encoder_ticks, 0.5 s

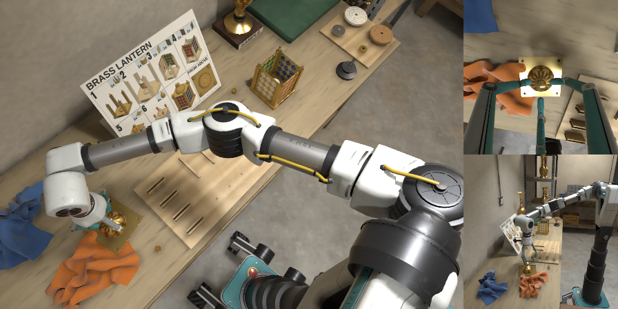R joints 69 -1 -82 54 -112 84 -13, 562 141 863, 0 0 -100, -39 -92 0, 47, tips 0 -30 199, 26 15 199, -26 15 199. Torso joints 449. Base. Camera 243 101 1808, 16 -34 -93, -80 -60 9
2837,2039,1112,2659,774,3004,1902,47,0,-30,199,26,15,199,-26,15,199,449,0,0,2048

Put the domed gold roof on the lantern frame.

2826,2035,1107,2645,770,2988,1891,46,0,-29,199,25,15,199,-25,14,199,449,0,0,2048
